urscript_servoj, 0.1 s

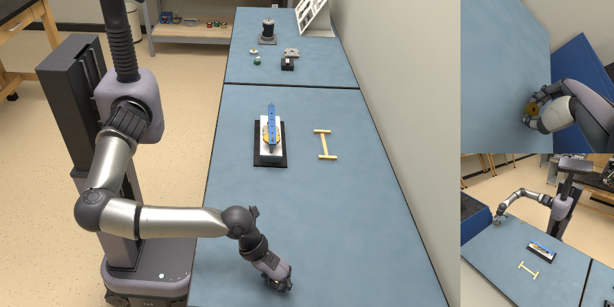R joints 142 89 35 95 69 56 -143, 489 -468 13, 0 0 -100, 91 -42 0, 18, tips 12 22 104, 20 52 106, 5 53 105, -9 34 53. Torso joints 675. Base. Camera 414 -879 770, -5 75 -66, 100 8 0
servoj([2.4801, 1.5483, 0.6195, 1.6597, 1.2038, 0.9847, -2.4880])
rq_move(199)
set_thumb([0.012, 0.022, 0.104])
set_index([0.020, 0.052, 0.106])
set_middle([0.005, 0.053, 0.105])
set_ring([-0.009, 0.034, 0.053])
set_torso([0.675])
set_base([0.000, 0.000, 0.0000])

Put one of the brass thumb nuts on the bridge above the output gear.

servoj([2.5026, 1.5499, 0.6389, 1.6612, 1.2156, 1.0234, -2.5052])
rq_move(245)
set_thumb([0.014, 0.036, 0.101])
set_index([0.019, 0.044, 0.104])
set_middle([0.005, 0.049, 0.104])
set_ring([-0.009, 0.033, 0.052])
